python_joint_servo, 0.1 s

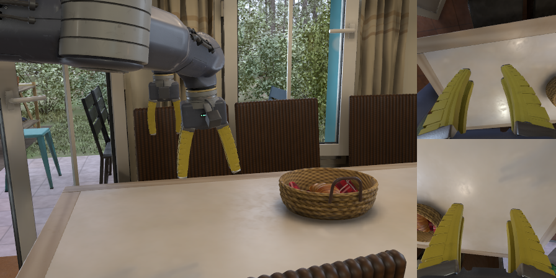R joints 87 28 -97 99 -126 95 133, 600 -102 960, 7 2 -100, -100 1 -7, 89. L joints 92 57 -104 114 -123 93 119, 520 330 961, 1 1 -100, 100 0 1, 60. Camera 503 -939 1225, 11 97 -22, 99 -12 -2
right.servo_j([1.514, 0.492, -1.694, 1.730, -2.203, 1.661, 2.329])
right.gripper.move(0.089)
left.servo_j([1.599, 0.995, -1.819, 1.984, -2.143, 1.627, 2.079])
left.gripper.move(0.060)

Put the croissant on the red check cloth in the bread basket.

finish()
